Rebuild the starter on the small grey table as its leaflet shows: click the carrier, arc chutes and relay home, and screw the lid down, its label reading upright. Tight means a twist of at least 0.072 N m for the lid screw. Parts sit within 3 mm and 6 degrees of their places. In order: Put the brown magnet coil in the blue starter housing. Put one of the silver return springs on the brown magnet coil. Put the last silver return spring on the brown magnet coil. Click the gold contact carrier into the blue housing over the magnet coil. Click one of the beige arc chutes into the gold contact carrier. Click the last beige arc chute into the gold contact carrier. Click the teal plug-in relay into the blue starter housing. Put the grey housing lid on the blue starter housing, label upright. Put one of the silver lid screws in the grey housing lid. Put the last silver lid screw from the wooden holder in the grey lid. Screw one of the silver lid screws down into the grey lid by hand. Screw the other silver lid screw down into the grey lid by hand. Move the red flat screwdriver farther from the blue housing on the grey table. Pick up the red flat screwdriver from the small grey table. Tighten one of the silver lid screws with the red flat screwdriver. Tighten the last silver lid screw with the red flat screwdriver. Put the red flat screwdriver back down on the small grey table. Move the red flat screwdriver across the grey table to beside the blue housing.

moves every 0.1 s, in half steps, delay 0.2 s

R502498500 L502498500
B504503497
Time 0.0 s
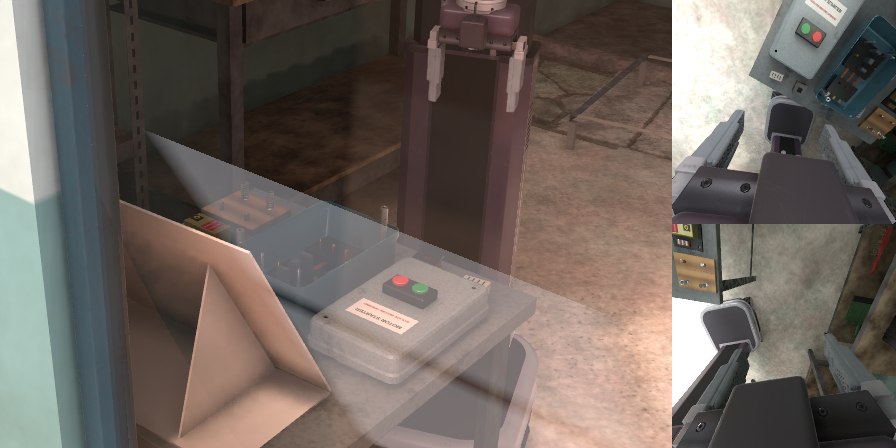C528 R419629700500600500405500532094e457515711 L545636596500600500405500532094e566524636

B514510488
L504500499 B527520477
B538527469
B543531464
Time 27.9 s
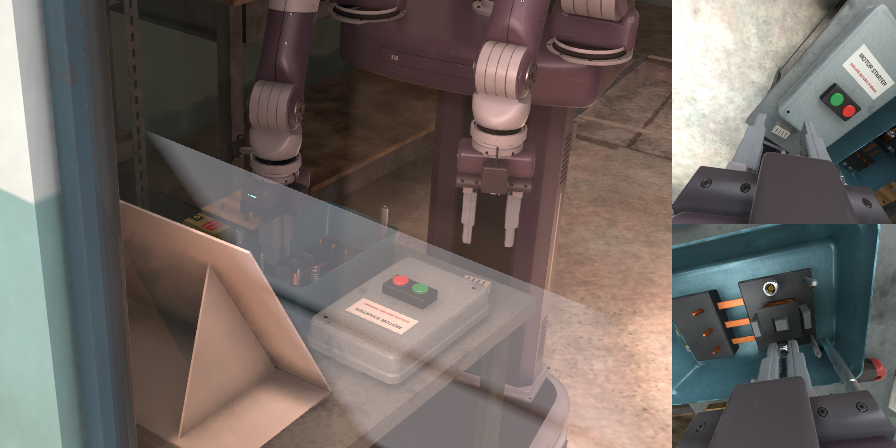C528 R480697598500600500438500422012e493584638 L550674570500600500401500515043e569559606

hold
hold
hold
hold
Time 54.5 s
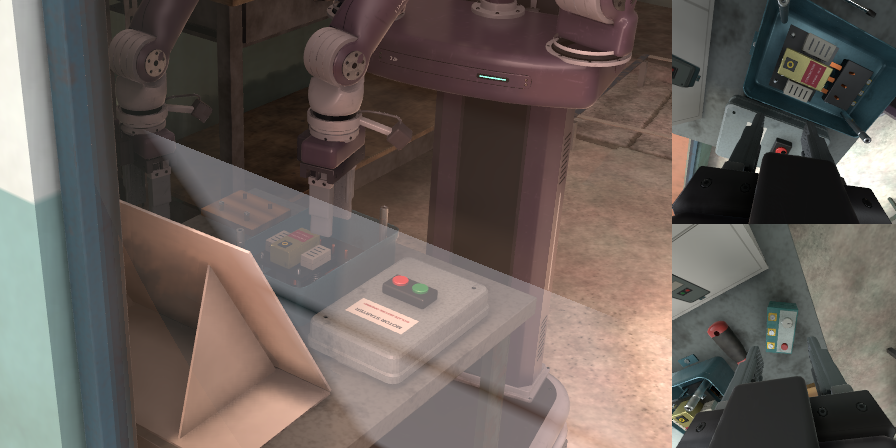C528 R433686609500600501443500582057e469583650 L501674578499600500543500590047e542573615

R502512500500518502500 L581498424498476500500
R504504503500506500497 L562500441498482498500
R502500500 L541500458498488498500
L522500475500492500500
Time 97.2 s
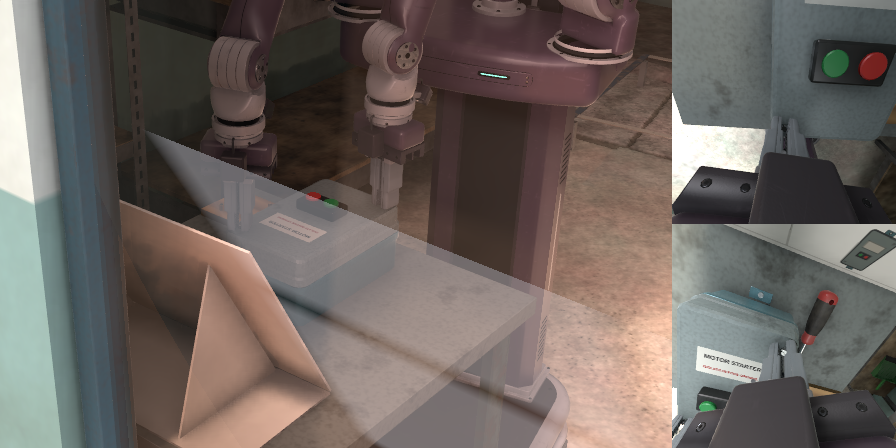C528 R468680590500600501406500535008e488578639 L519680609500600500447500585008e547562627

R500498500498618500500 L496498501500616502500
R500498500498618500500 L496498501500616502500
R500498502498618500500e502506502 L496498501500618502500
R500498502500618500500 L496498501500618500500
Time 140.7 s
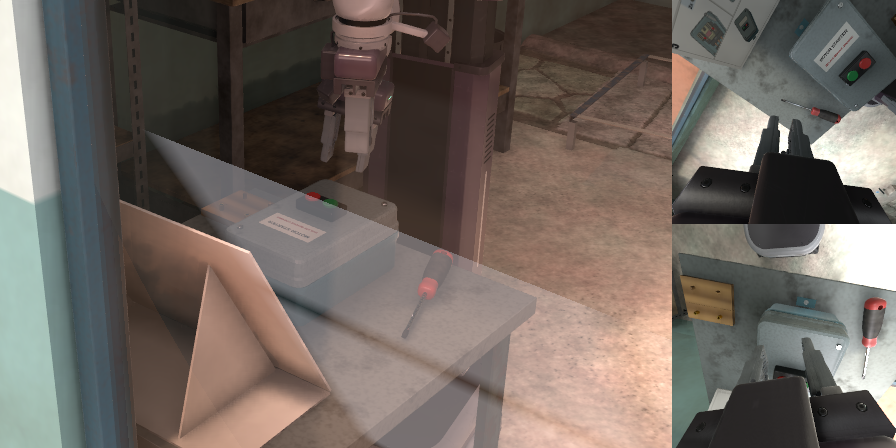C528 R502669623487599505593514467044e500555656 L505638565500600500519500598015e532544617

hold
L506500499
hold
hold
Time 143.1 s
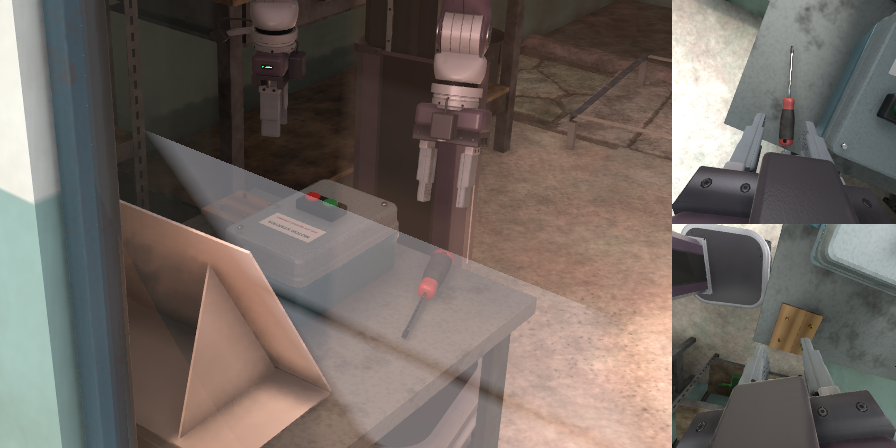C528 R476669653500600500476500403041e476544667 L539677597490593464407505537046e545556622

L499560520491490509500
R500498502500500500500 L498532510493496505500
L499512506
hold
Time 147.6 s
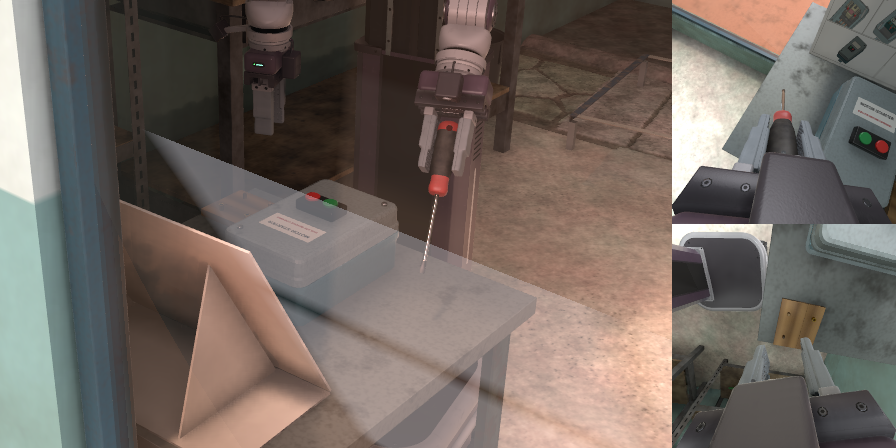C528 R475669654500600501471501404041e476544667 L534654590482580443408507538035e547538632

L444426509532534477500
L432432509534538477500
L428448517539542474500
L433466530545542469500
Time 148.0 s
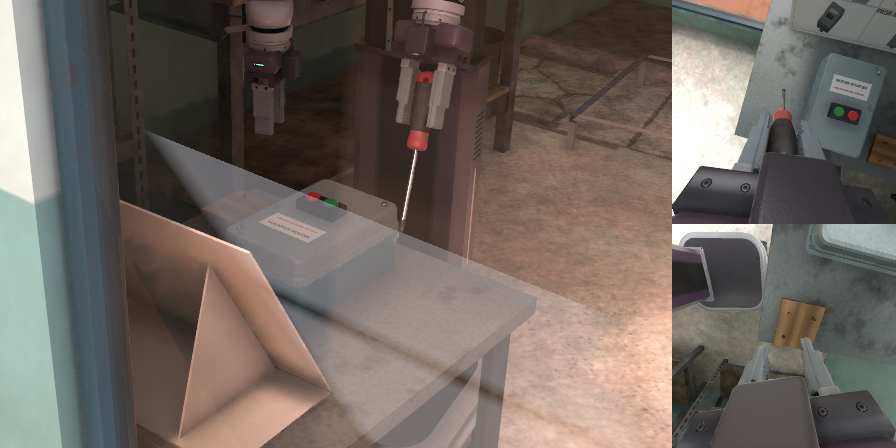C528 R475669654500600501471501404041e476544667 L526641592486592464419510557035e544525639

L446498546552540464500
L463522557553536462500
L481534546539526472500
L492530527521514483500
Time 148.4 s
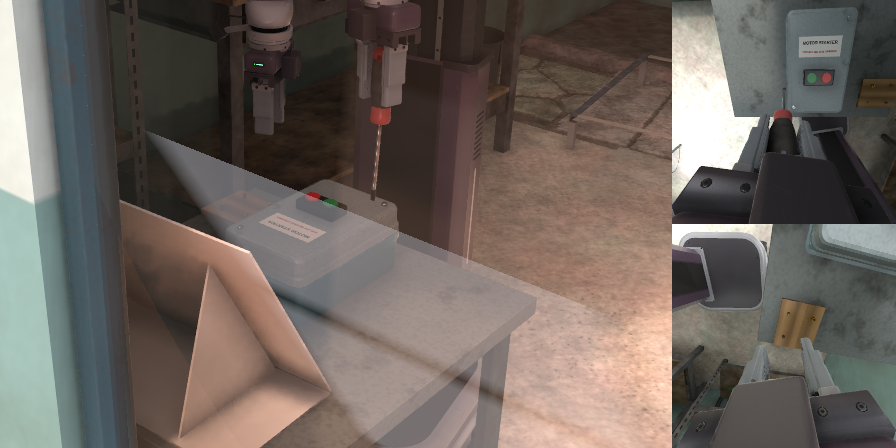C528 R475669654500600501471500404041e476544667 L513638601507600503442502582035e531526636

L498516514509506493500
L501504506
hold
hold
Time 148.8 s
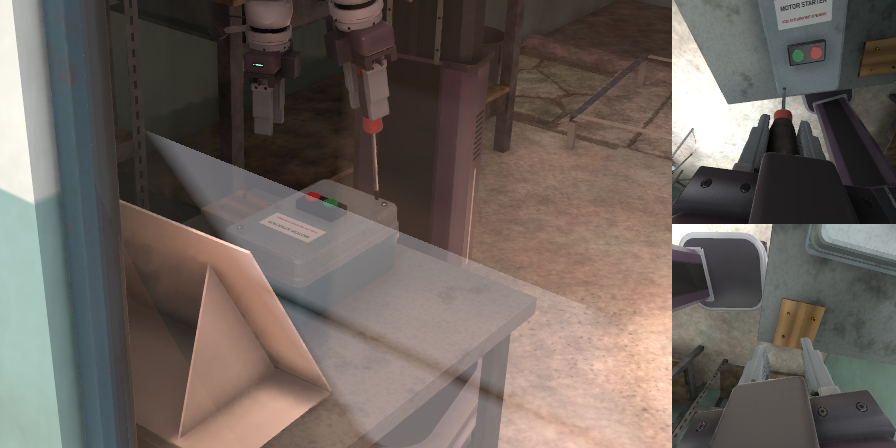C528 R475669654500600501471500404041e476544667 L512642604515598512448497585035e527531633

L507504507502498498500
L512510512
L513510510502498498500
L507506505
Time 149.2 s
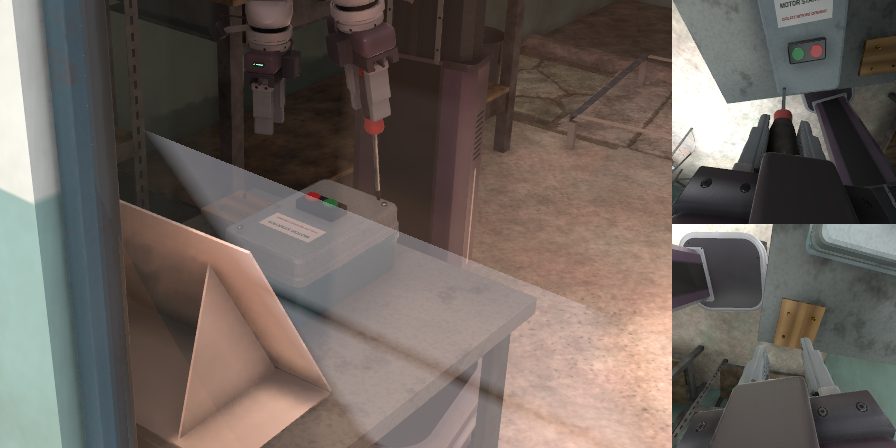C528 R475669654500600501471501404041e476544667 L513643605516598514447497585035e527531633

L504506503
L500506502500498500500
L502506502498482498500
L501506504496474497500
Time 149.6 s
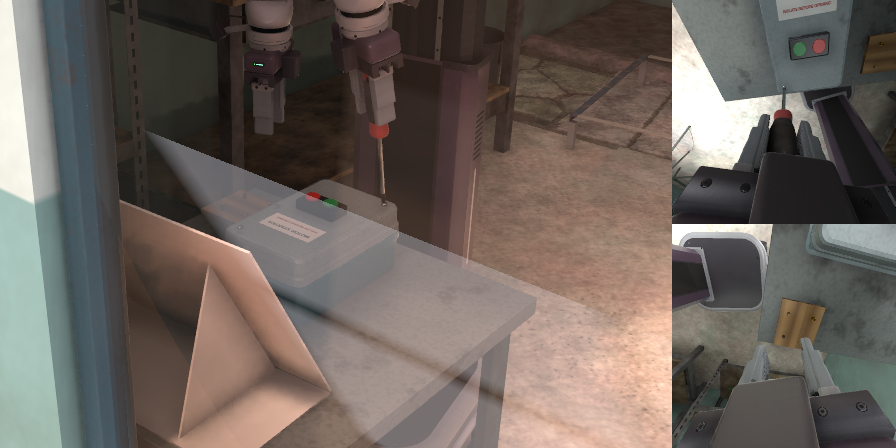C528 R475669654500600501471500404041e476544667 L514644605516598515447496585035e527532632

L503506505500510502500
L503506505505544505500
L503506505502512502500
L501506504496466497500
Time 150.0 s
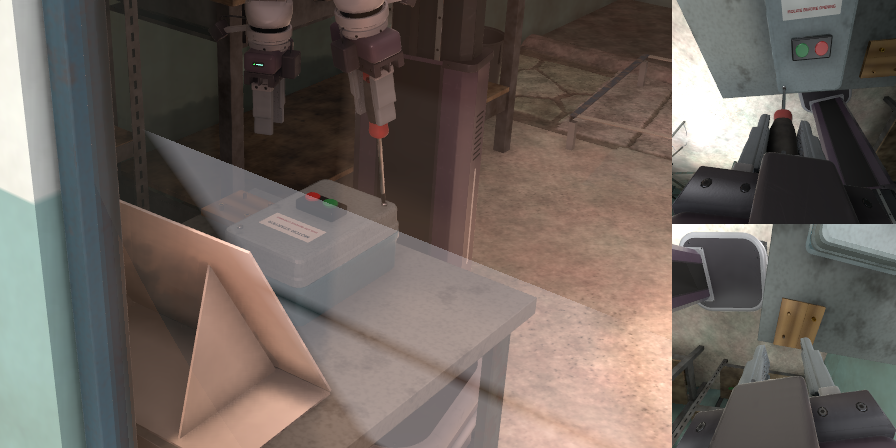C528 R475669654500600501471501404041e476544667 L514644605516598514447496585035e527533632

L503506505498490500500
L503506507503534505500
L503506505502510502500
L501506504497466495500
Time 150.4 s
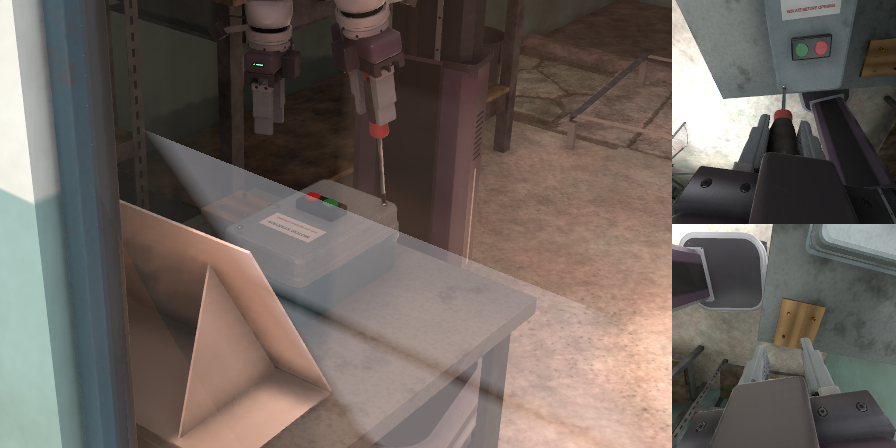C528 R475669654500600501471501404041e476544667 L514644605516598514451496587035e527532632

L501506504500490498500
L503504507504534503500
L503504507502510502500
L503504505496466497500
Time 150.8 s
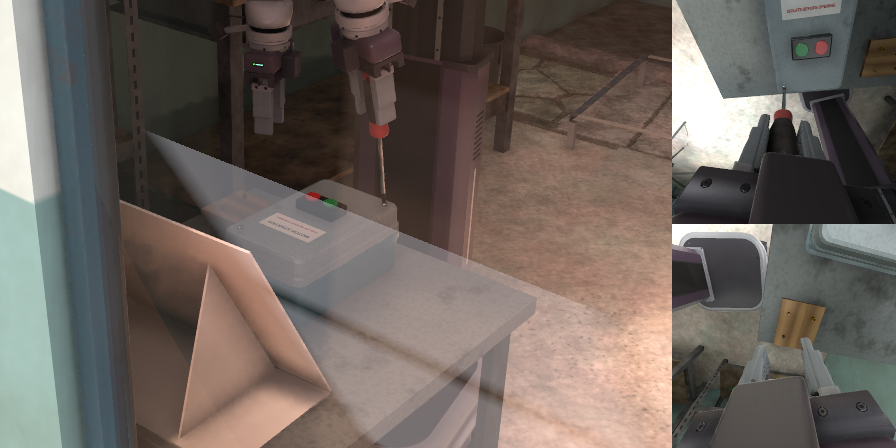C528 R475669654500600501471501404041e476544667 L514644605517598514451496587035e527532632

L502502502500490500500
L501502504503542505500
L503502507503554507500
L505504509499540508500
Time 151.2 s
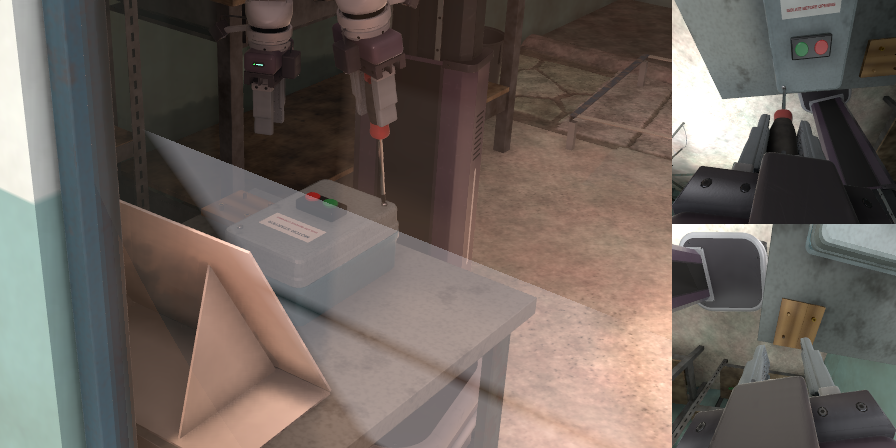C528 R475669654500600501471501404041e476544667 L514645606516598514453495588035e527532632

L509504509498540510500
L510504512498552510500
L508506511501558508500
L507506509501554506500
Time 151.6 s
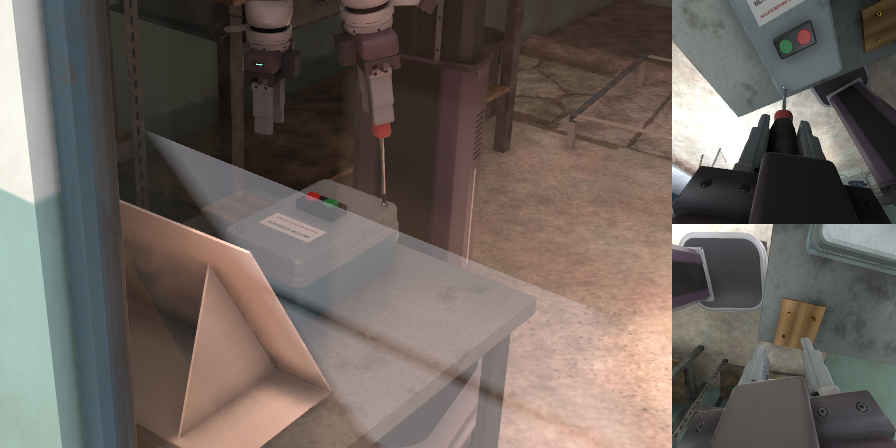C528 R475669654500600501471501404041e476544667 L515645607513599507483495598035e529530635

L505506507501536504500
hold
L503506505
hold
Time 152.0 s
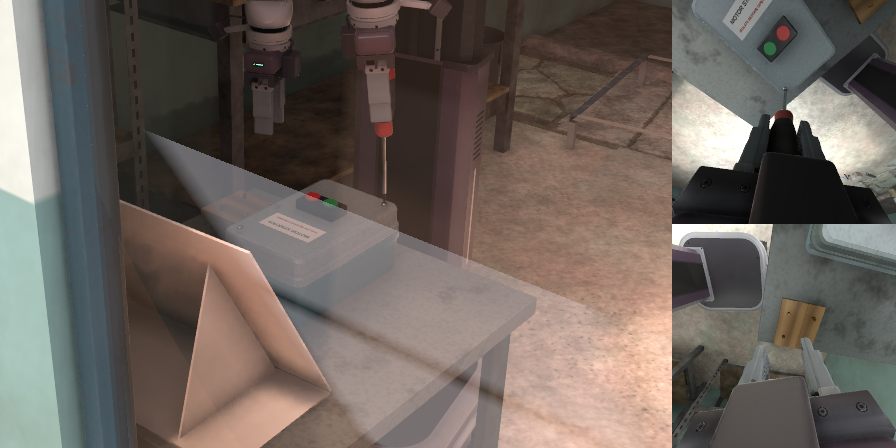C528 R475669654500600501471501404041e476544667 L516645608511599504508495600035e529528636

L503506505500500498500
L503504505500486498500
L501504504500474498500
L501502504500478500500
L503498505
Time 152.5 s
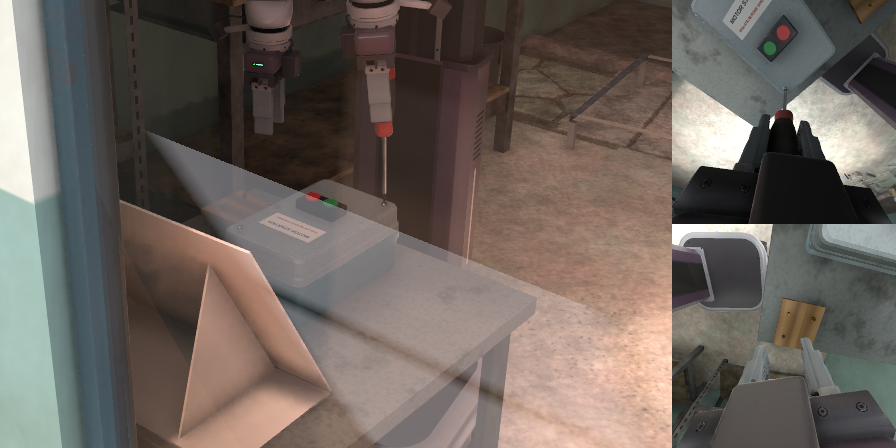C528 R475669654500600501471500404041e476544667 L516645608512599504504495600034e529528636

L503494505
L501488504
L499484504
L498482502
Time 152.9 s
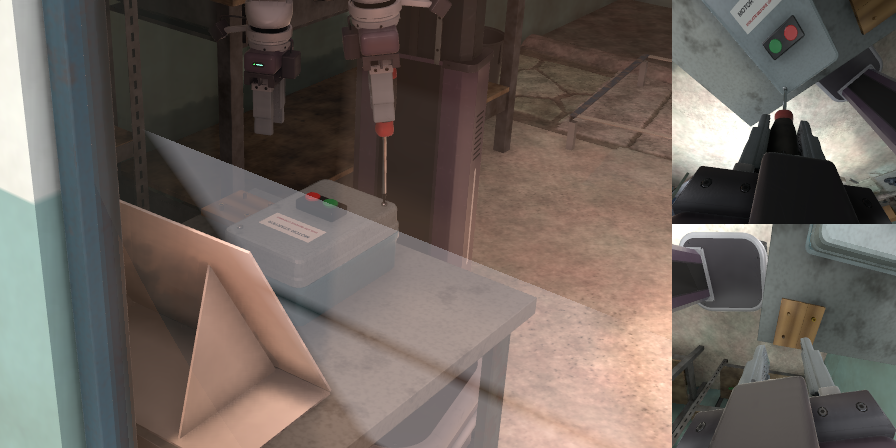C528 R475669654500600501471501404041e476544667 L516644608511599505495496600034e530528636

L492466499500496500500
L481452495498488500500
L444454481491464503500
L406466467485438504500
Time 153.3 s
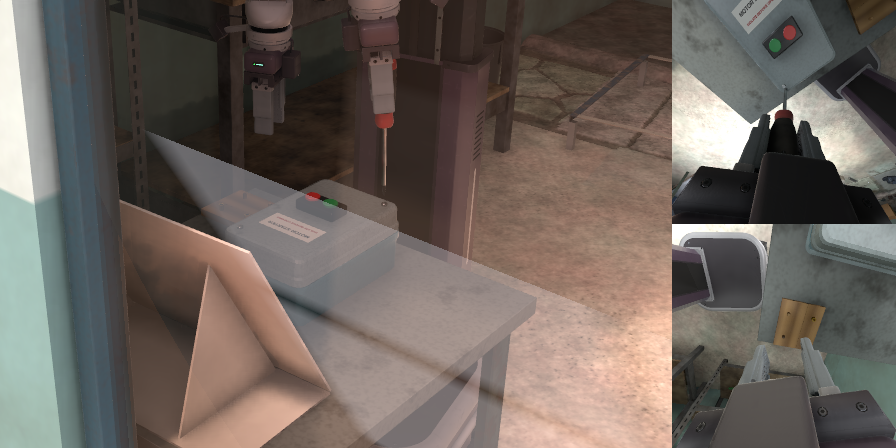C528 R475669654500600501471501404041e476544667 L516640608511599505494495600034e531525638

L381482459483424507500
L373496460482418509500
L372510462484416514500
L376520464487418516500
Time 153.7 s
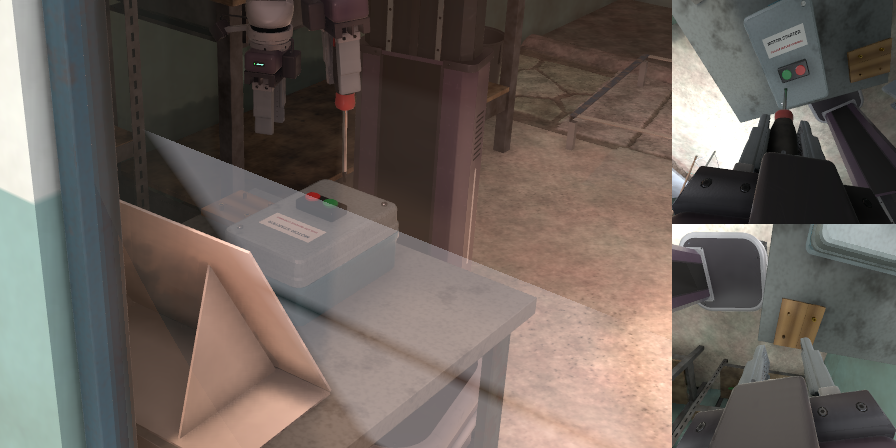C528 R475669654500600501471500404041e476544667 L499633602508600500457503590034e525526639

L396526469490430515500
L421528475492448513500
L454530485494470509500
L483530493
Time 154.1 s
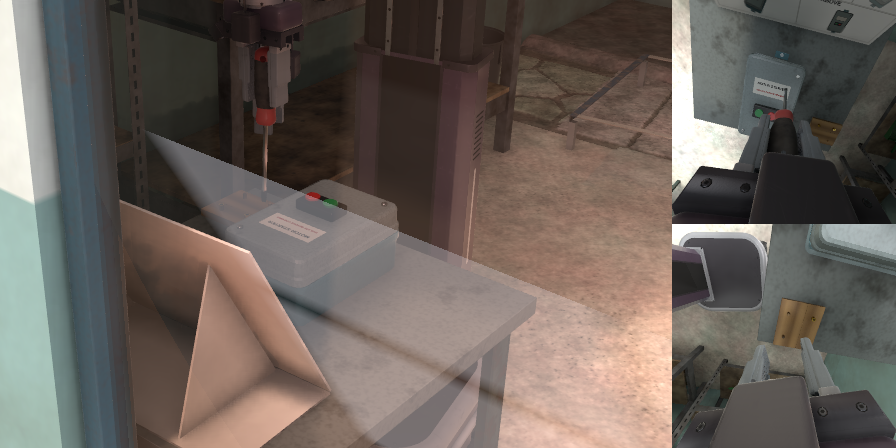C528 R475669654500600501471500404041e476544667 L474637594502600494415505553034e513538636

L498518500
hold
hold
hold
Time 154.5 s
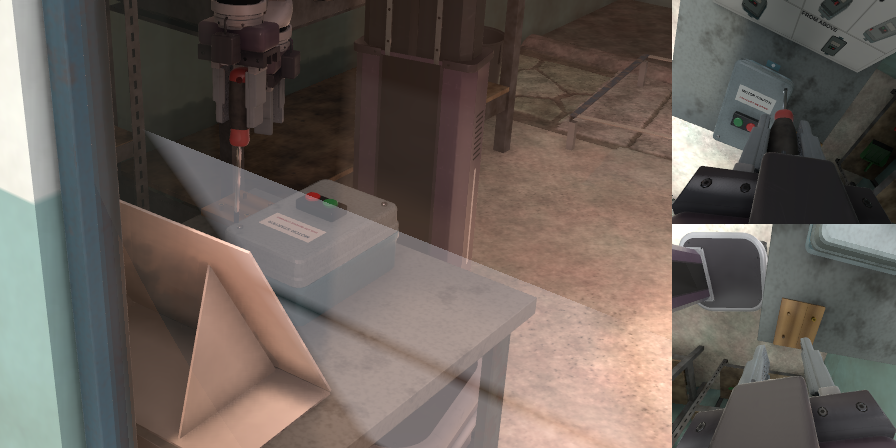C528 R475669654500600501471500404041e476544667 L468643592499600492409502541034e509544635

hold
hold
L504498503
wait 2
L502498502500498500500
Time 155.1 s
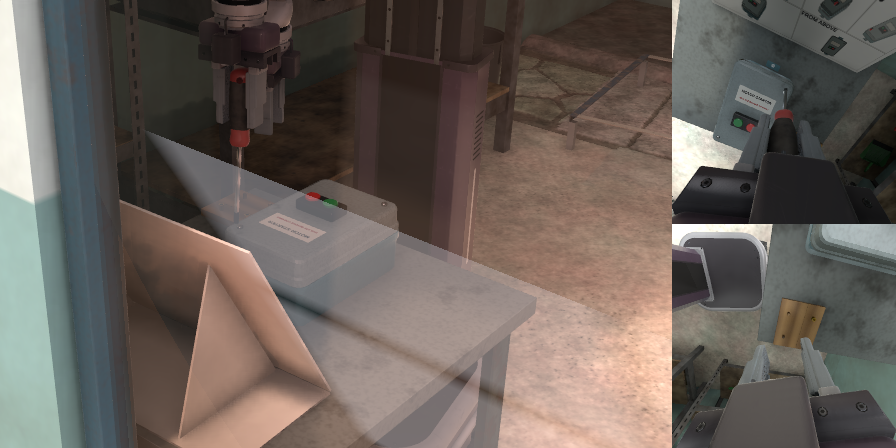C528 R475669654500600501471501404041e476544667 L468643592499600492409502541034e510544635

hold
L503502505500506500500
L506506511500520498500
L508508513500522498500
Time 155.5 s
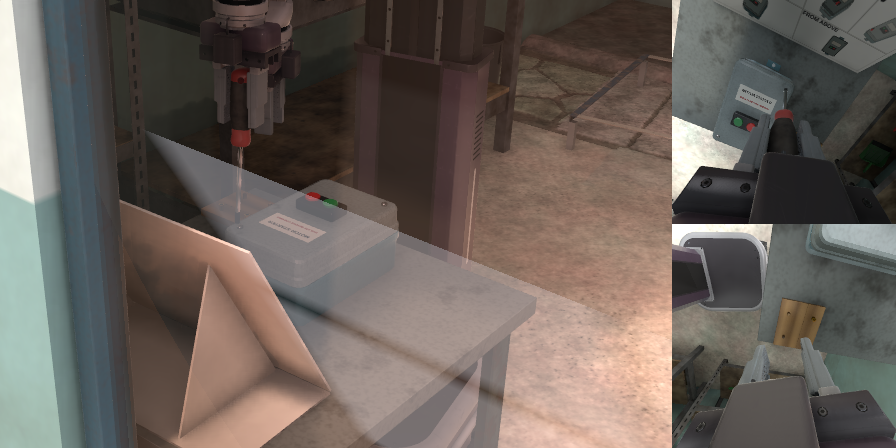C528 R475669654500600501471501404041e476544667 L468643592499600492409502541034e510544635

L506506511
L503504507
L502506502
L500506500500490500500
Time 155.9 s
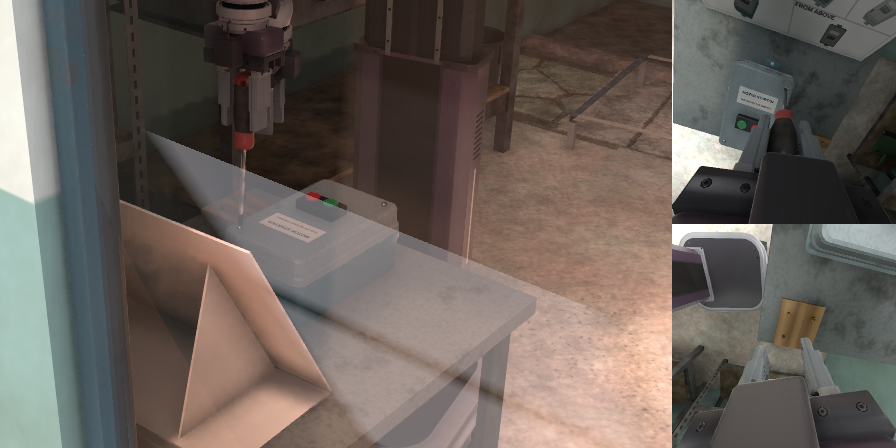C528 R475669654500600501471501404041e476544667 L470644594499600493414503551034e510544636

L500504500502474502500
L500504500500490502500
L500504500498534498500
L500504500499534496500
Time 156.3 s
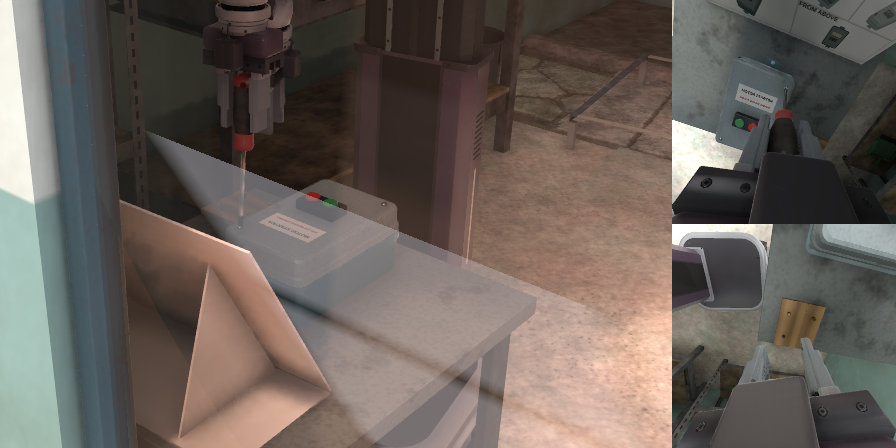C528 R475669654500600500471500404041e476544667 L469645594499600493410502544034e509544635

L500504500500482502500
L502504502499472504500
L502504502498518500500
L502504500498528498500
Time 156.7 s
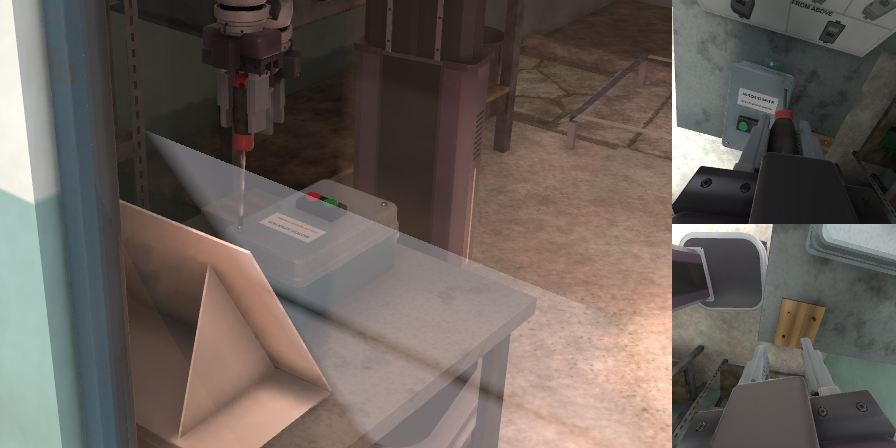C528 R475669654500600501471500404041e476544667 L469645593500600493413503550034e509545635

L502504500500482502500
L502504500501472504500
L500504500498518498500
hold
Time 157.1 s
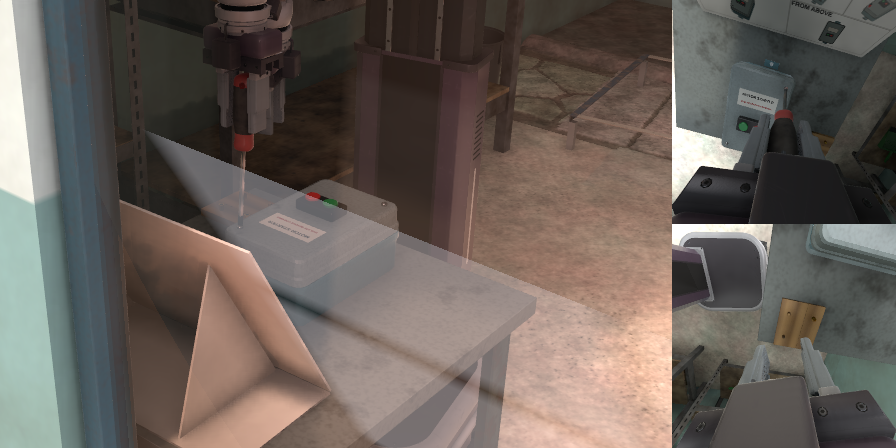C528 R475669654500600501471500404041e476544667 L469645593499600493413503550034e509545635

L502504498500482502500
hold
L502504500498518500500
L500504500497552493500
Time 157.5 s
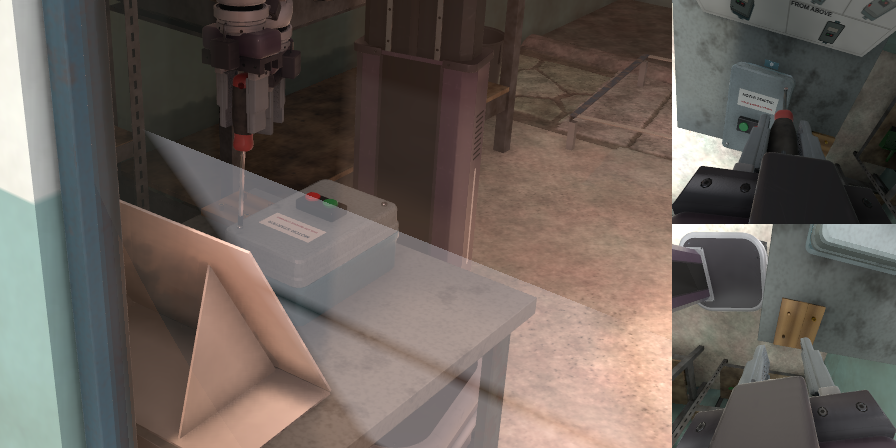C528 R475669654500600501471500404041e476544667 L469645593500600493413503550034e509545635

L498506498501544492500
L497506493505538493500
L497508491507548493500
L499508494505556493500
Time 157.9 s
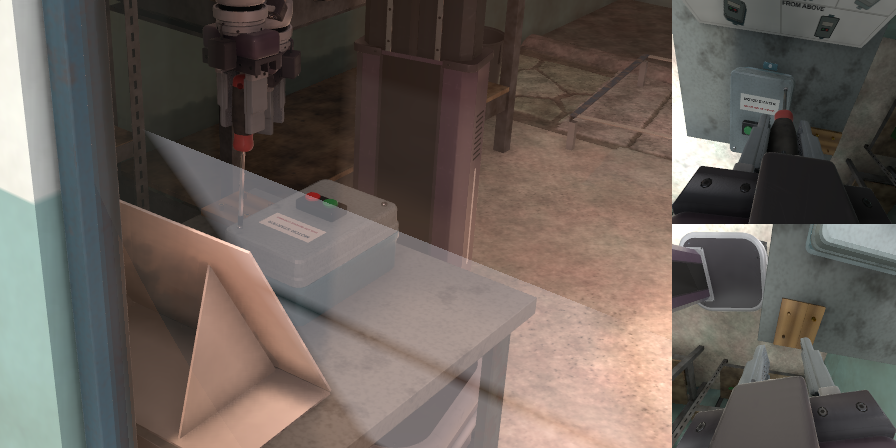C528 R475669654500600501471500404041e476544667 L469645593501600494424505565034e509546635

L499508496503558494500
L500508498503546496500
hold
L502508502500508500500
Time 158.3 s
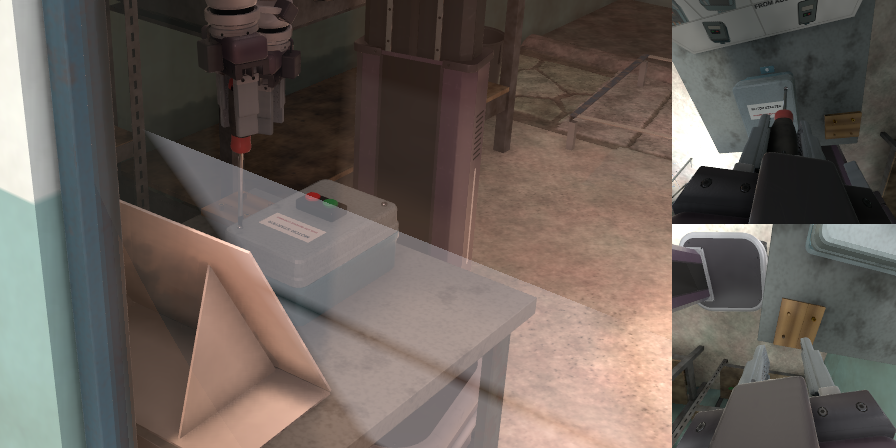C528 R475669654500600500471500404041e476544667 L468645591505600497456505590034e507550633

hold
hold
L504508503500486500500
L504506501500472502500
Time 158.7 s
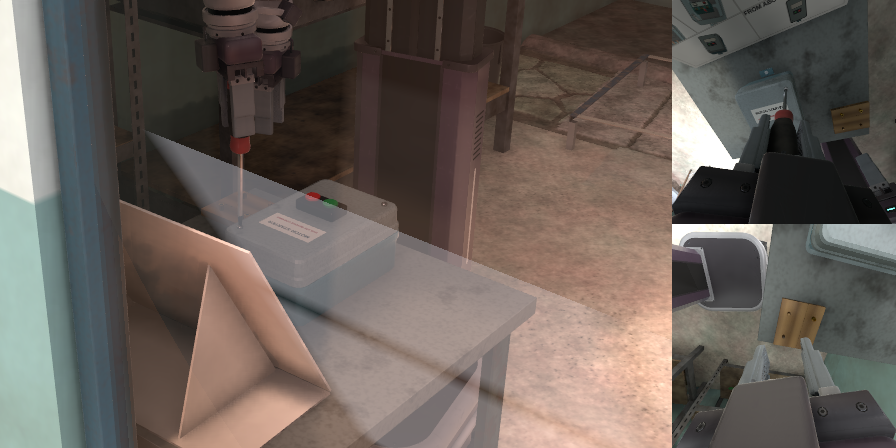C528 R475669654500600501471500404041e476544667 L468645591505600497461505592034e507550633

L504502501502476502500
L504500501
L502494502500498500500
L501490504
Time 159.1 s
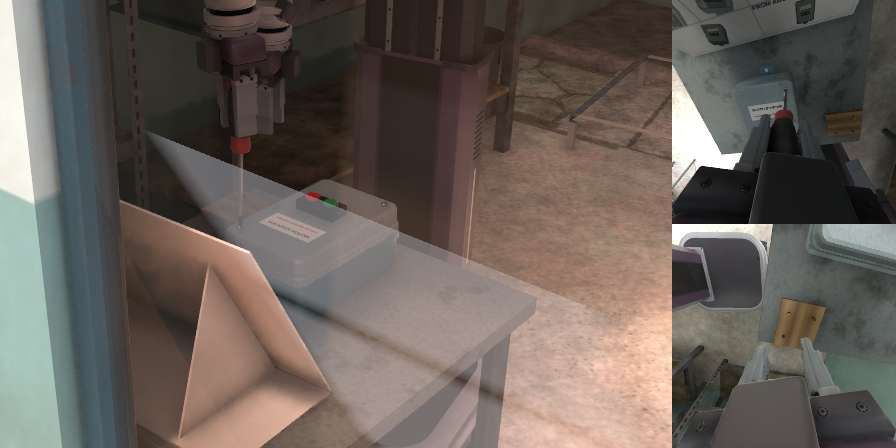C528 R475669654500600501471500404041e476544667 L468645591504600498449504586034e507550632

L501484504
L502484502500498500500
L502490502498482502500
L501496504495464505500
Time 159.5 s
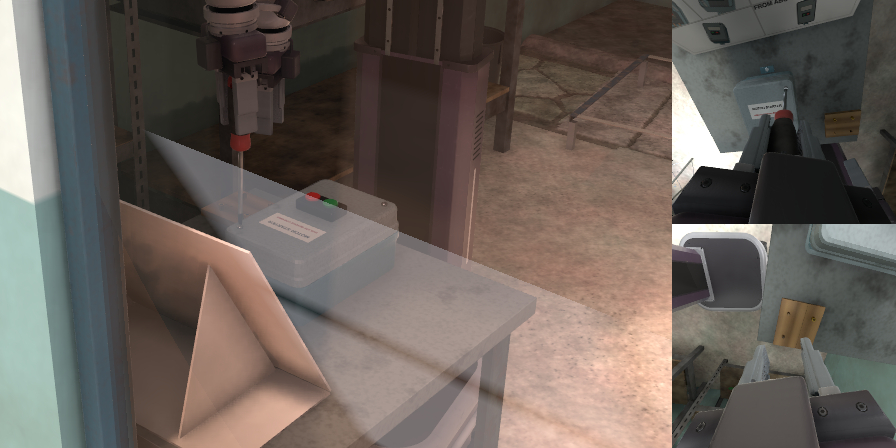C528 R475669654500600501471501404041e476544667 L468643591504600498449504586034e508548633

L503498507493450507500
L503498505493444509500
L503498505493450507500
L503498505495464505500
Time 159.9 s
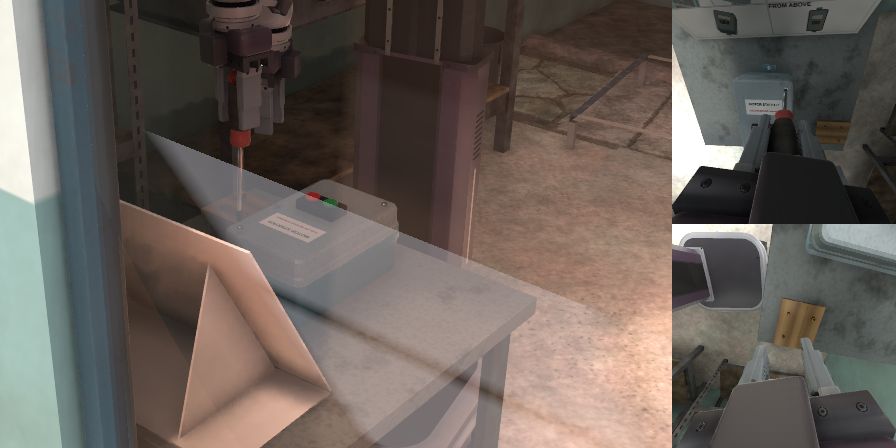C528 R475669654500600501471501404041e476544667 L468642591502600496431504572034e509546634

L502498502497482504500
hold
hold
L502498502
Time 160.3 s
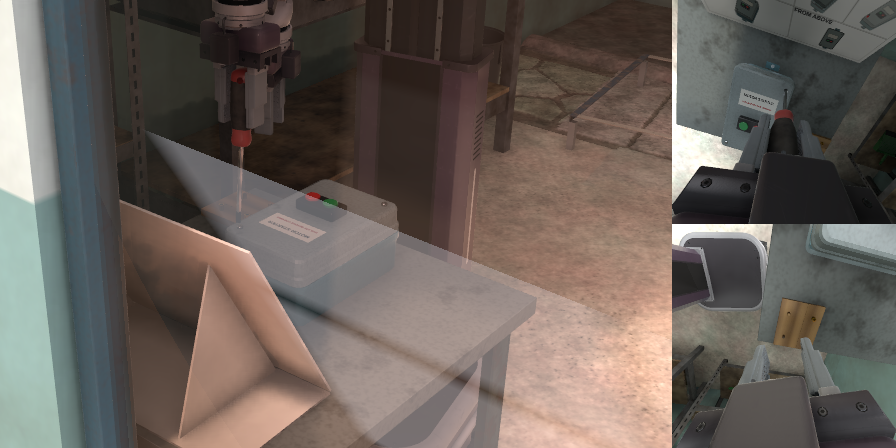C528 R475669654500600501471501404041e476544667 L469642592499600492414503551034e509544635

L501498504
L504504511500502500500
L508508515498504500500
L508508513
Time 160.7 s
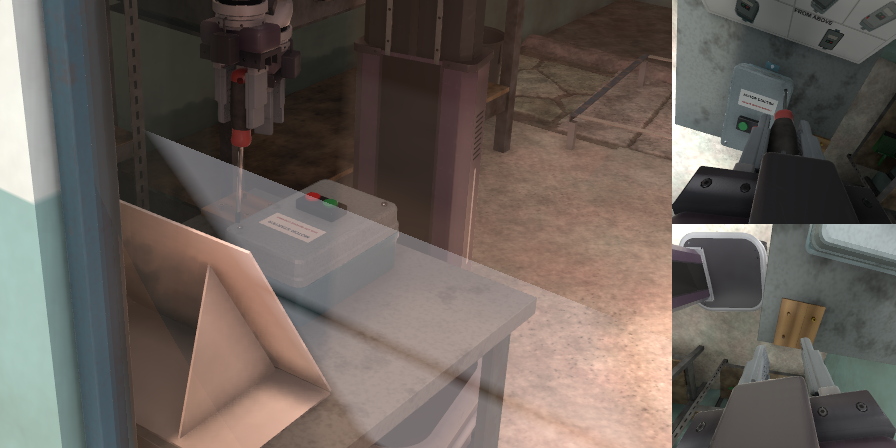C528 R475669654500600501471501404041e476544667 L469642592499600492414503551034e510544635

L505506509
L501506504
L500508502500496500500
L500508502502482502500
